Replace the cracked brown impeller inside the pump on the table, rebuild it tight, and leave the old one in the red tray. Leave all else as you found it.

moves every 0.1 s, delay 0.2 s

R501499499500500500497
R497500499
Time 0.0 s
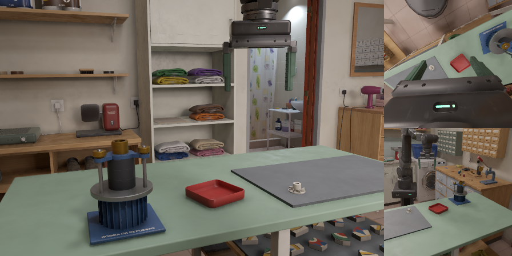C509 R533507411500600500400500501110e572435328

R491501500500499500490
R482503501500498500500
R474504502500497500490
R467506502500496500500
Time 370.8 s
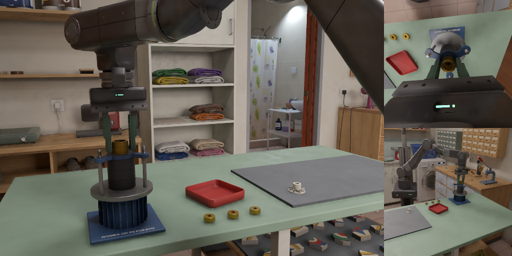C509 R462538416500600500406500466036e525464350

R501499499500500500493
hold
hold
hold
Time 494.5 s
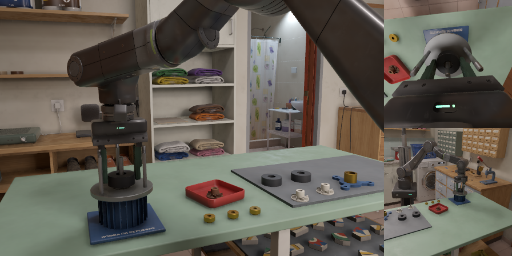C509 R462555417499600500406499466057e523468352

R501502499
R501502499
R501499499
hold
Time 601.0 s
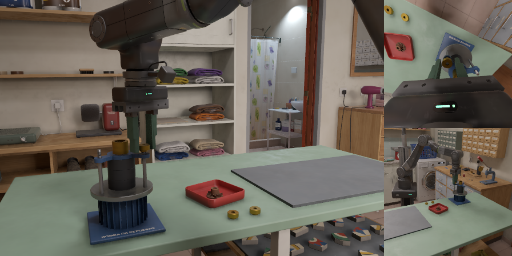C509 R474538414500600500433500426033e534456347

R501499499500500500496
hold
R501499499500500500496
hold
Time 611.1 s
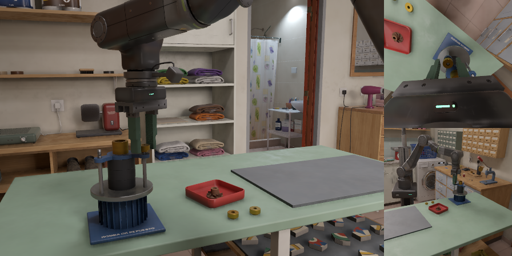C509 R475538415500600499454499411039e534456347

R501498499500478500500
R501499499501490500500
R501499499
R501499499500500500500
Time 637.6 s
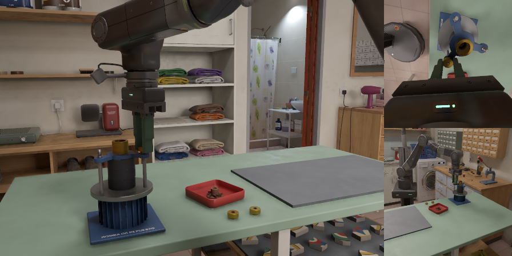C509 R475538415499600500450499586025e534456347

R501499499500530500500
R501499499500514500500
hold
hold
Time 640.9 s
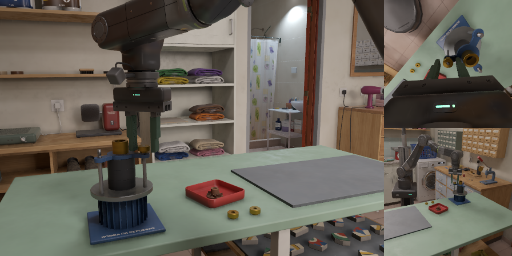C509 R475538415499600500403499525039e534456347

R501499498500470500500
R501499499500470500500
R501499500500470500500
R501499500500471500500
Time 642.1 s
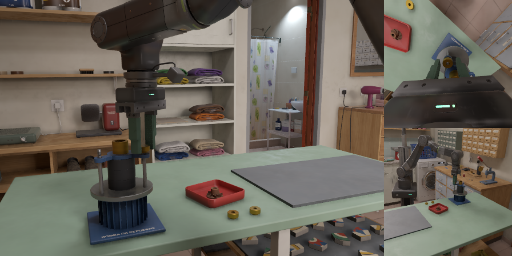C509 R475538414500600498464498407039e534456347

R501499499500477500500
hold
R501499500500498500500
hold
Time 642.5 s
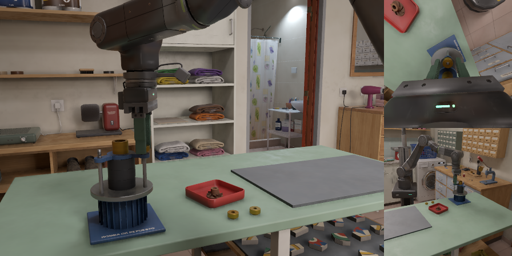C509 R474538414500600499495499400039e534457347

hold
hold
R501499498
hold
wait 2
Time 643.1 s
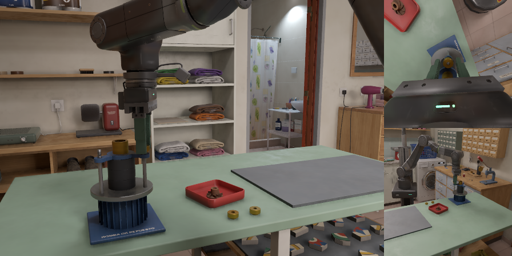C509 R474538414500600499496499400039e534457347

R501499499500500500496
hold
hold
R501499499500500500496
hold
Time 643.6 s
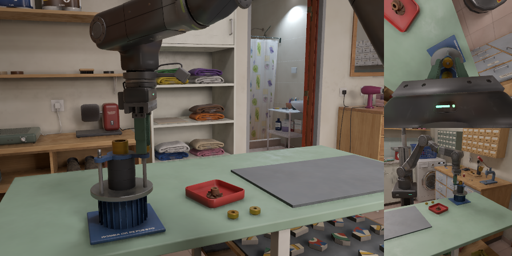C509 R474538414500600499496499400035e534457347

R501499499500500500496
hold
R501499499500500501496
hold
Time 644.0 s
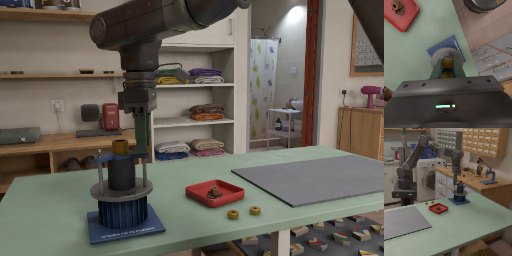C509 R474538414501600499496499400027e534457347

hold
R501499499500500500496
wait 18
R501499499500509500500
R501499499500525500500
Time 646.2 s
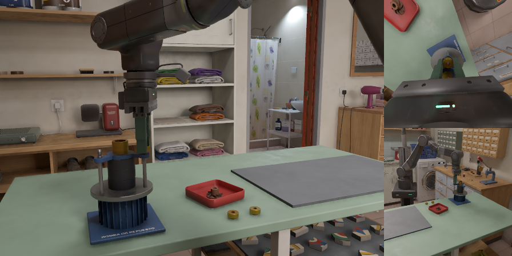C509 R474538414500600499496499400025e534457347

R501499499500535500500
R501499499500538500500
R501499499500539500500
R501499499500539500500
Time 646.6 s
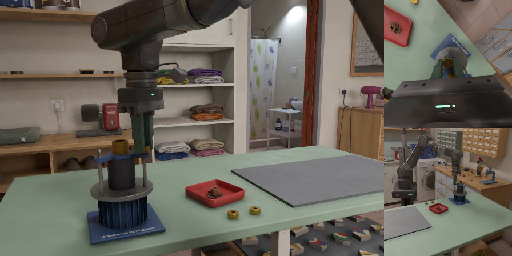C509 R474538415499600499450499413025e534456347

R501499499500538500500
R501499499500538500500
R501499499500539500500
R501499499500539500500
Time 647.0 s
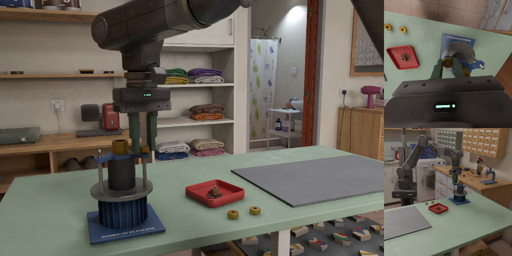C509 R475538415499600499414499449025e534456347

R501499499500538500500
R501499499500538500500
R501499499500539500500
R501499499500539500500
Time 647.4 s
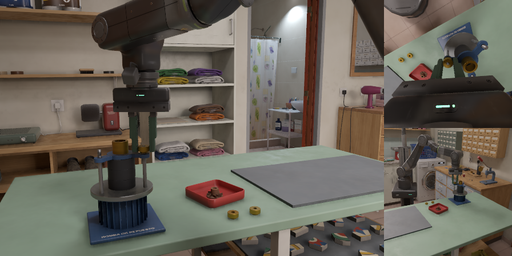C509 R475538415499600500401499514025e534456347

R501499499500539500500
R501499499500538500500
R501499499500538500500
R501499499500539500500
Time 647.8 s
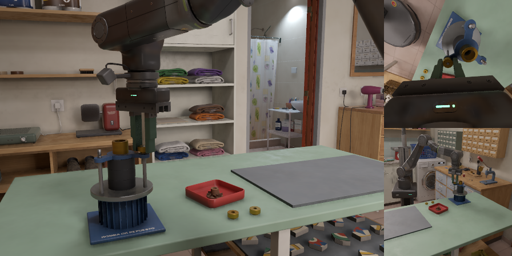C509 R475538415499600500422499562025e534456347

R501499499500539500500
R501499499500538500500
R501499499500538500500
R501499499500530500500
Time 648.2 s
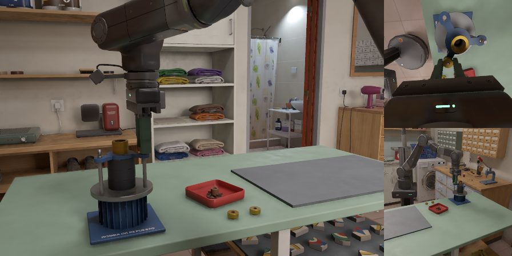C509 R475538415500600501470499595025e534456347

R501499499500514500500
hold
hold
R501499499500500500514
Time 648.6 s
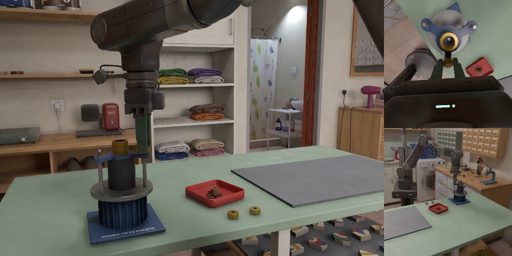C509 R475538415500600501504499600025e534456347

hold
hold
hold
hold
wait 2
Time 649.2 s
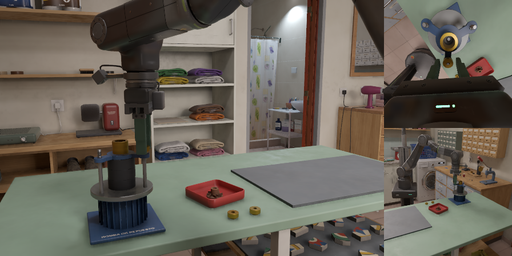C509 R475538415500600501504499600039e534456347

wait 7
R501499499500493500500
R501499499500481500500
R501499499500473500500
R501499499500470500500
R501499499500470501500
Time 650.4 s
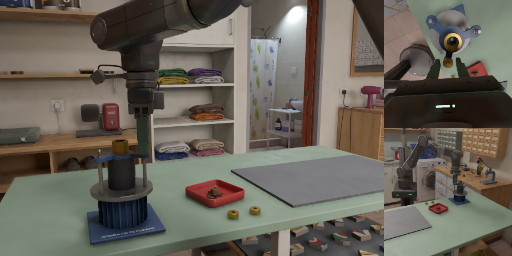C509 R475538415500600501479499598039e534456347

R501499499500470501500
R501499499500470500500
R500499499500470500500
R500499499500470500500
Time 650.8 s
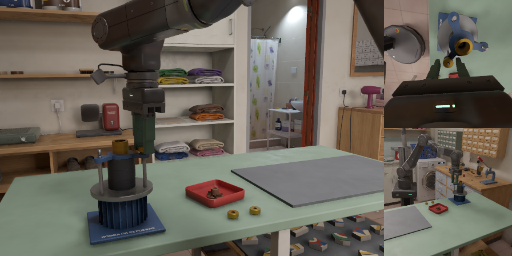C509 R475538415499600500437499578039e534456347

R501499499500470500500
R501499499500470500500
R501499499500471500500
R501499499500471500500
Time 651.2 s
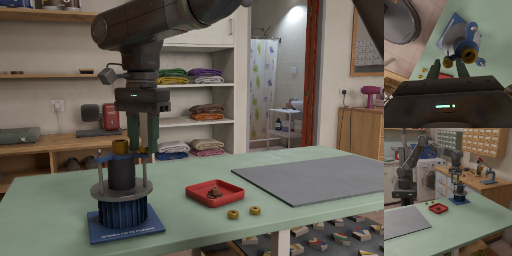C509 R475538415499600500409499541039e534456347

R501499500500470501500
R501499500500470501500
R502499499501470500500
R501499498501470500500
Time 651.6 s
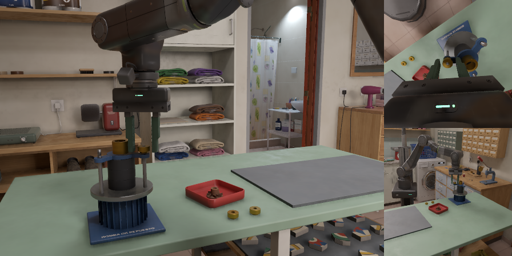C509 R475538415498600499400498496039e534456347

R501499498500470500500
R501499499500470500500
R501499500500471500500
R501499499500471500500
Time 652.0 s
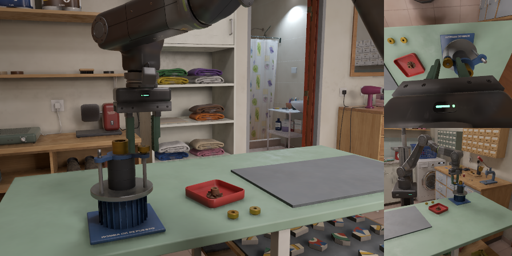C509 R475538415499600499410499457039e534456347

R501499499500470500500
R501499499500470500500
R501499499500470500500
R501499499500470500500
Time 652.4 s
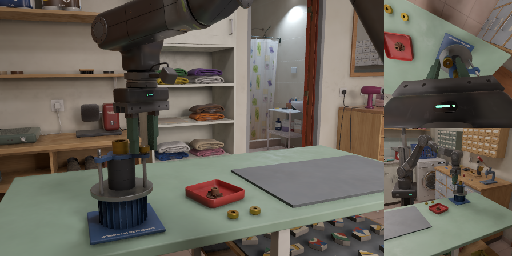C509 R474538415499600499439498421039e534456347

R501499499500470500500
R501499499500470501500
R501498499500477501500
R502498499501490500500
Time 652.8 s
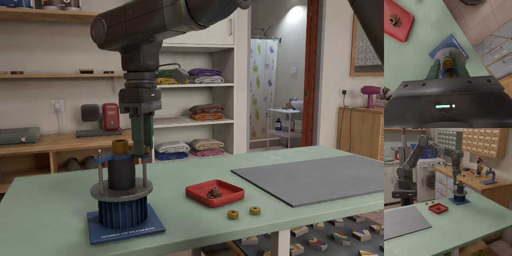C509 R474538414500600498487498401039e534457348

hold
hold
hold
hold
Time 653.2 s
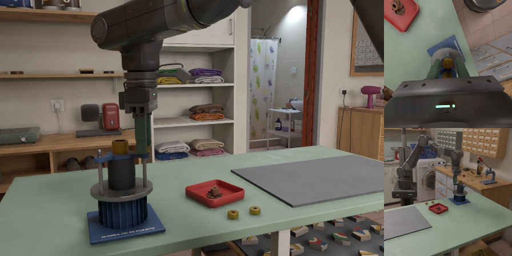C509 R475538414500600499496499400039e534456347

hold
hold
R500499499500500500496
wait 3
R502499499500500500496
hold
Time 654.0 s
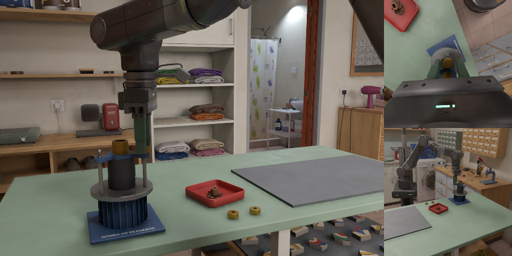C509 R474538414500600499495499400035e534457347

R501499499500500500496
hold
R501499499500500500496
hold
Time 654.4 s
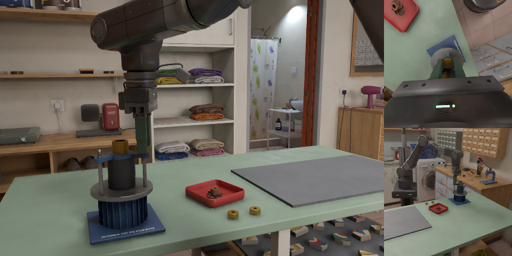C509 R475538414500600499495499400027e534457347

R501499499
hold
R501499499500500500496
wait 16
R501499499500509501500
R501499499500525500500
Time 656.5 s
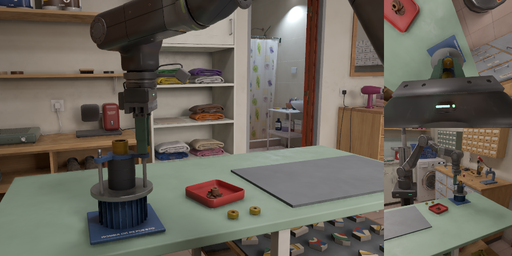C509 R475538414500600499495499400025e534457347

R501499499500535500500
R501499499500538500500
R501499499500538500500
R501499499500538500500
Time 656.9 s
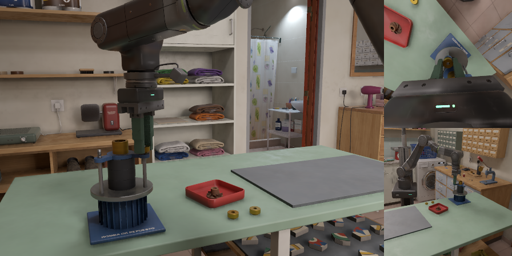C509 R475538415500600499457499410025e534456347

R501499499500539500500
R501499499500539500500
R501499499500539500500
R501499499500538500500
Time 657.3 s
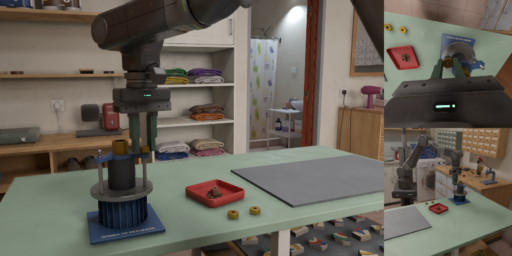C509 R475538415499600499410499456025e534456347

R501499499500538500500
R501499499500539500500
R501499499500539500500
R501499499500538500500
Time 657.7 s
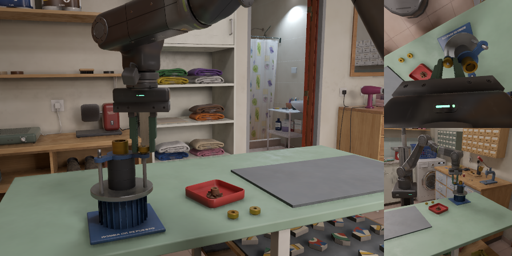C509 R475538415499600500401499515025e534456347

R501499499500538500500
R501499499500539500500
R501499499500539500500
R501499499500538500500
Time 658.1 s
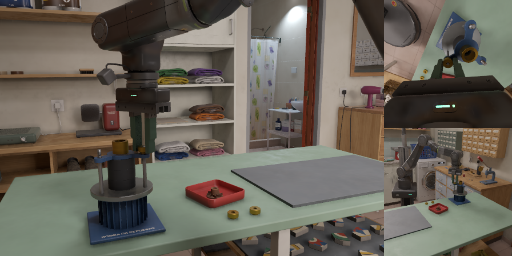C509 R475538415499600500427499568025e534456347

R501499499500538500500
R501499499500539500500
R501499499500539500500
R501499499500530500500
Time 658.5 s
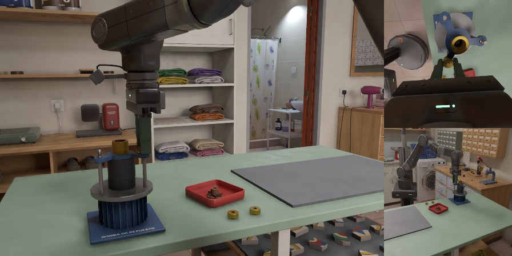C509 R475538415499600501478499597025e534456347

R501499499500514500500
hold
hold
R501499499500500500515
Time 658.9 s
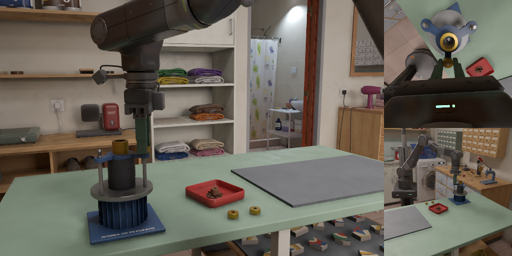C509 R475538415500600501505499600025e534456347

hold
hold
hold
hold
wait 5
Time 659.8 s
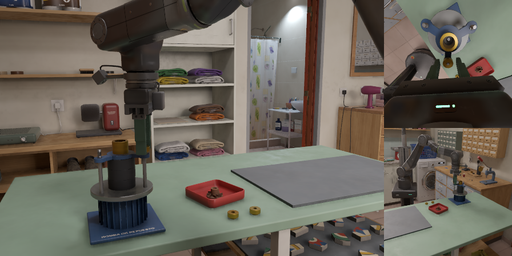C509 R475538415500600501505499600040e534456347

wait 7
R501499499500500500496
hold
hold
hold
hold
R501499499500500500496
hold
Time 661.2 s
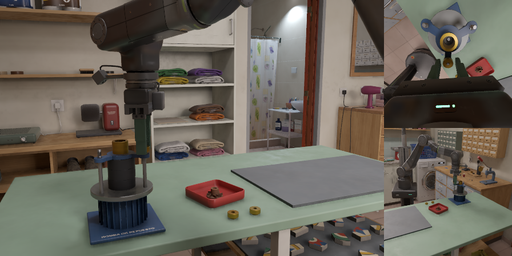C509 R475538415500600501505499600036e534456347

R501499499500500500496
hold
R501499499500500500496
hold
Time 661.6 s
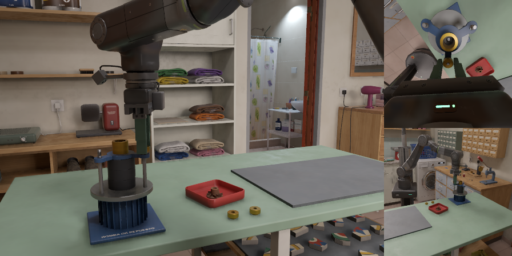C509 R475538414500600501505499600028e534456347

R501499499501500500496
hold
hold
hold
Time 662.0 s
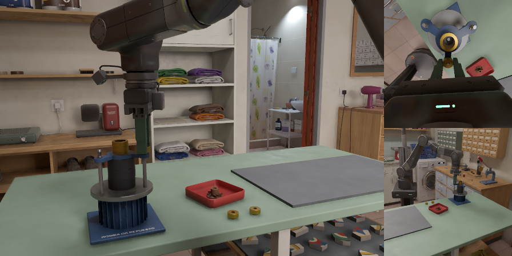C509 R475538415500600501505499600025e534456347

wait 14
R501499499500500500515
R501499499500500500514
hold
hold
hold
hold
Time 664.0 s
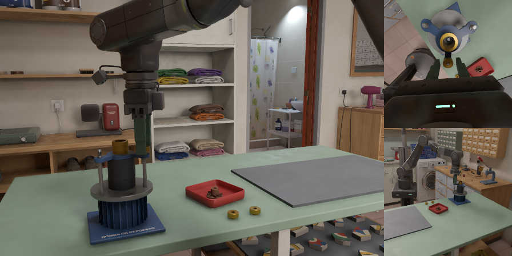C509 R475538415500600501505499600039e534456347

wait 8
R501499499500493500500
R501499499500481500500
R501499499500473500500
R501499499500470500500
R501499499500470500500
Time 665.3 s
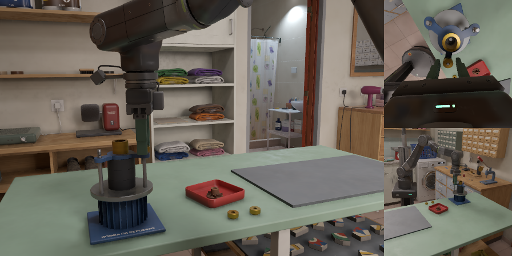C509 R475538415500600501486499599039e534456347

R501499499500470500500
R501499499500470500500
R501499499500470500500
R501499499500470500500
